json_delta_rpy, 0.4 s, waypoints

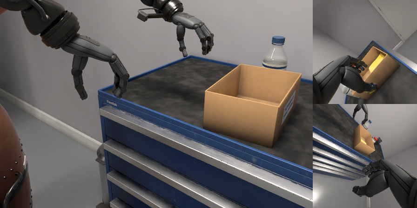R 428 -101 1082, 0 0 -100, 97 26 0, 45, tips 13 10 104, 17 68 105, 4 68 105, -10 69 102. L 655 185 1070, 19 -17 -97, -74 62 -26, 50, tips 12 -7 105, 17 -71 105, 3 -70 105, -11 -71 102. Camera 502 -615 1293, 5 90 -43, 100 -6 -2

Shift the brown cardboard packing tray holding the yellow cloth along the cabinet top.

{"right": {"position": {"x": -0.6, "y": -0.2, "z": 0.7}, "thumb": {"thumb_x": -0.4, "thumb_y": 0.2, "thumb_z": -0.2}, "index": {"index_x": 0.0, "index_y": 0.2, "index_z": 0.0}, "middle": {"middle_x": 0.2, "middle_y": -0.1, "middle_z": 0.1}, "ring": {"ring_x": 0.4, "ring_y": -0.3, "ring_z": -0.4}}, "left": {"position": {"x": -66.9, "y": 18.2, "z": 22.0}, "rotation": {"roll": 4.3, "pitch": 5.1, "yaw": 5.1}, "grip": 0.62, "thumb": {"thumb_x": 0.1, "thumb_y": -0.1, "thumb_z": 0.0}, "index": {"index_x": -0.6, "index_y": 0.3, "index_z": 0.1}, "middle": {"middle_x": 0.0, "middle_y": -0.2, "middle_z": 0.0}, "ring": {"ring_x": -0.8, "ring_y": 0.5, "ring_z": 0.7}}}
